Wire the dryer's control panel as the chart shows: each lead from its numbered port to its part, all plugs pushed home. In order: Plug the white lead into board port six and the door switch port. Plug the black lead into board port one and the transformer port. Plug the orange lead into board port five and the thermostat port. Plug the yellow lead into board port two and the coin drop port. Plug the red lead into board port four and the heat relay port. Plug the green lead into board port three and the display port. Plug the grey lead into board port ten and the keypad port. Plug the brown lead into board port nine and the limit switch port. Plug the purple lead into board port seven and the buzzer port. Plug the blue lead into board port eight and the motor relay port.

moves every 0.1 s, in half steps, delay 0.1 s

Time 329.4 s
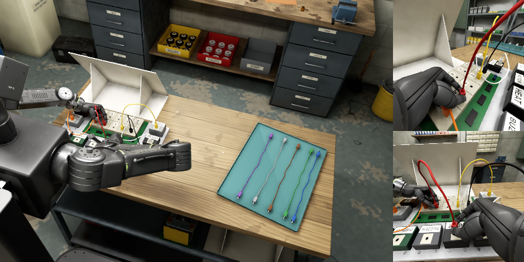C548 R421779482447574541561500579001t513529604i513548605m506538553r492536547l481535543e495722420 L408788518546573450426500432000t513468604i515450606m506462553r492464547l481465543e321727478

L498492494
L498492494
L499492496499500498500
hold
L499494496
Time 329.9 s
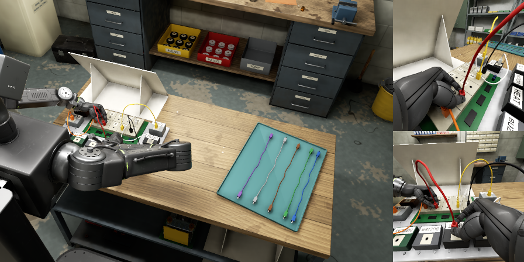C548 R421779482447574541561500579001t513529604i513548605m506538553r492536547l481535543e495722420 L408788518546573450426500432000t511468604i514450606m506462553r492464547l481465543e320726478

hold
hold
hold
R501500496502500499500
R501504496504500499500
R503508495508500498500
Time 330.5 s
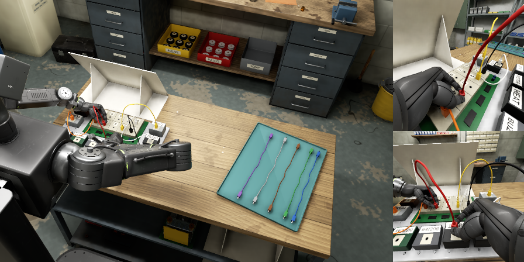C548 R421779482447574541561499579001t513529604i513548605m506538553r492536547l481535543e495722420 L408788517547573449426500432000t510468604i514450606m506462553r492464547l481465543e320726478

R503508495510500497500
R503508495e499520484
R503508495e498522482
R503508495e499520484
R501508497502500499500
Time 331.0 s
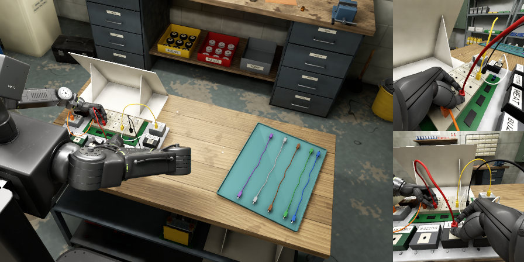C548 R421781481448573544561495579001t513529604i513548605m506538553r492536547l481535543e495725417 L408788517547573450426500432000t510468604i514450606m506462553r492464547l481465543e320726478

R501508497
R499506498
R499508498t501513495i502488495
R499508498t501515494i502485494
Rt501518493i503483493
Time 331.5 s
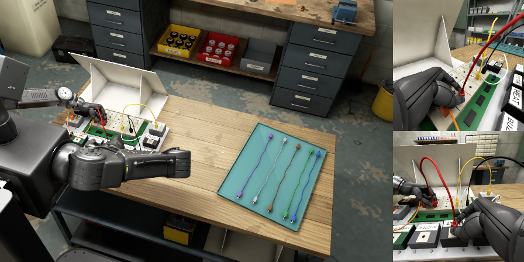C548 R422782481448573545561495579001t514529604i513548605m506538553r492536547l481535543e495727416 L408788517547573450426500432000t510468604i514450606m506462553r492464547l481465543e320726478

R499498498t501521491i504479490 L499498498
Rt501521491i505478489
hold
hold
hold
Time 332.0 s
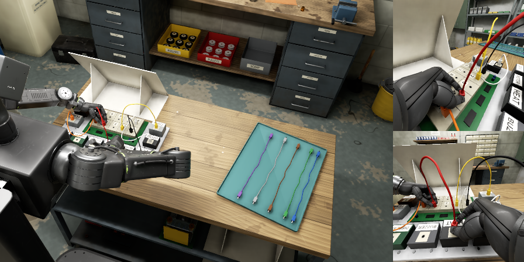C548 R422782481448573545561495579001t514530604i513548605m506538553r492536547l481535543e495727416 L408788517547573449426500432000t510468604i514450606m506462553r492464547l481465543e320727478

hold
Rt500518493i503481492
R499500498t499510497i502490497m500501499r500501499l500501499
R499502496i501490496
R497504499t499509497
R497506499t500511496i501488495m500499501l501500500
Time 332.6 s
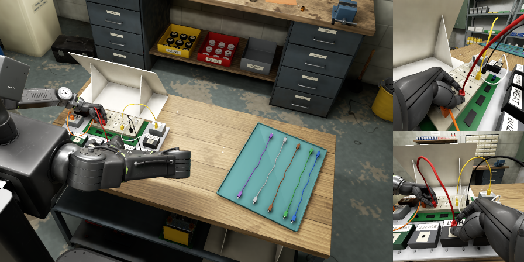C548 R422782481448573545561495579002t513529604i514549606m505539552r492537546l481536542e495727416 L408788517547573450426500432000t510468604i514450606m506462553r492464547l481465543e320727478

R497508497t500513495i502486495r500499501
R497508497t501516494i503484493
R497510497t500517493i503482492
R497512497t500519492i504479490
Rt500521491i502478489
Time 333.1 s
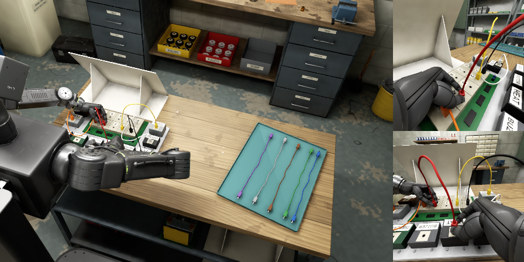C548 R421783481448573545561495579001t514530604i516548605m506538553r492536547l482536542e494728416 L408788517547573450426500432000t510468604i514450606m506462553r492464547l481465543e320727478

R499510498
R499512498t501520491
R499514498
R499514498
R499514498
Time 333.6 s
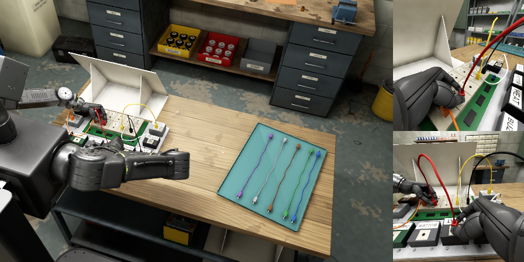C548 R421784481448573545561494579000t514530603i514548605m506538553r492536547l482536542e494728416 L408788517547573450426500432000t510468604i514450606m506462553r492464547l481465543e320727478

hold
hold
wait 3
R499506496
R499502496
R499498496
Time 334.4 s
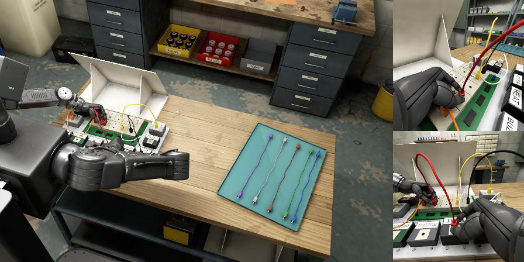C548 R421785481448573545561494579000t514530603i514548605m506538553r492536547l482536542e494728415 L408788517547573450426500432000t510468604i514450606m506462553r492464547l481465543e321727478

R499496496
R499494496
R499492496
Rt501517494i503481492
Rt502519492i504479490
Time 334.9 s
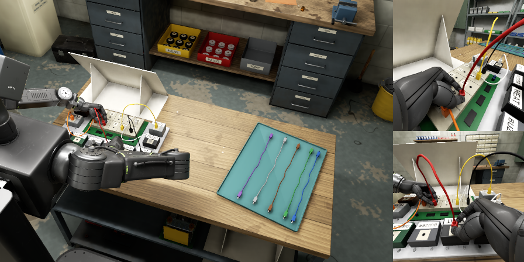C548 R421784481448573545561495579000t513530603i514548605m506538553r492536547l482536542e494728415 L408788517547573449426500432000t510468604i514450606m506462553r492464547l481465543e320727478

Rt503521492i504477489
hold
hold
hold
hold
